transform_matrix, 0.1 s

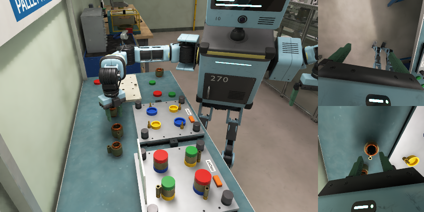R 494 -505 1000, -1 0 -100, -82 58 0, 47. L 377 295 1125, 0 0 -100, 0 -100 0, 110. Base. Camera 1221 -89 1589, -81 -22 -55, -26 96 0
right matrix: -0.575 -0.818 -0.006 0.494 -0.818 0.575 -0.002 -0.505 0.005 0.004 -1.000 1.000; gripper: 0.047
left matrix: 1.000 0.001 -0.003 0.377 0.001 -1.000 -0.002 0.295 -0.003 0.002 -1.000 1.125; gripper: 0.110
base: 0.000 0.000 0.000

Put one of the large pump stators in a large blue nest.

right matrix: -0.576 -0.817 0.000 0.490 -0.817 0.576 -0.001 -0.506 0.001 0.000 -1.000 1.002
left matrix: 1.000 0.001 0.001 0.373 0.001 -1.000 0.000 0.294 0.001 0.000 -1.000 1.127
base: -0.002 0.000 -0.002
